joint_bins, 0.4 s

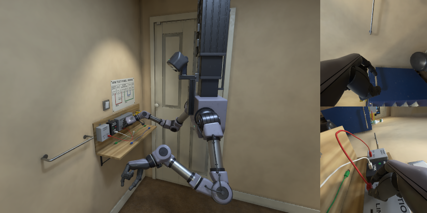R joints 22 32 95 56 -51 -67, 664 -407 956, 71 -18 -68, 49 81 30, 2, tips 13 35 125, 21 59 126, 5 45 63, -12 43 56, -28 40 51. L joints -9 38 135 -7 -69 -4, 459 442 996, 38 65 -66, -92 32 -22, 16, tips 15 -25 124, 22 -68 126, 5 -43 74, -11 -40 66, -27 -38 59. Torso joints 566. Base. Camera 295 1108 1532, 1 -97 -24, -100 -1 0

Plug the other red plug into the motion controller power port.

134 127 121 132 126 121 2 128 128 128 128 128 128 128 128 128 128 128 128 128 128 128 128 128 128 128 128 128 42 128 128 128 128 128 128 128 128 128 128 128 128 128 128 128 128 128 128 128
